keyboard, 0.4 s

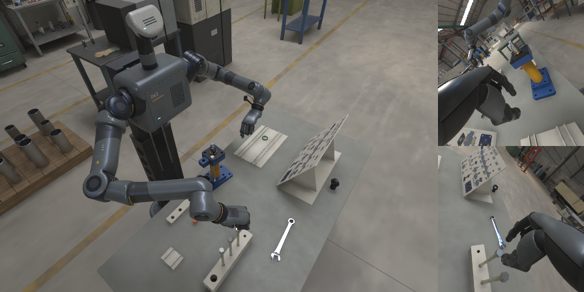R 23 824 429, 5 100 3, 98 -6 17, 14, tips 17 25 123, 25 67 125, 6 44 75, -13 40 67. L 93 863 949, -13 96 -24, 48 27 83, 14, tips 16 -25 123, 25 -67 125, 6 -44 75, -13 -40 67. Base. Camera 1839, -4 70 71, 100 6 0

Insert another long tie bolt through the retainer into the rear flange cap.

R> d6 f12 s2 e1 L> a1
